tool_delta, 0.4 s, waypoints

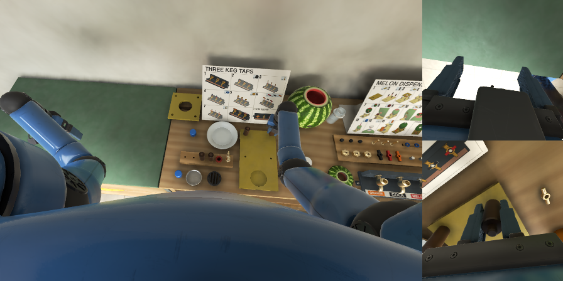R 321 890 445, 3 100 5, 90 0 -44, 27. L -601 717 343, 0 100 0, 100 0 -9, 94. Base. Camera 954, 0 91 40, 100 0 0

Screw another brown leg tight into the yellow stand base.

R500500505500500500496 L500500500 B500500500
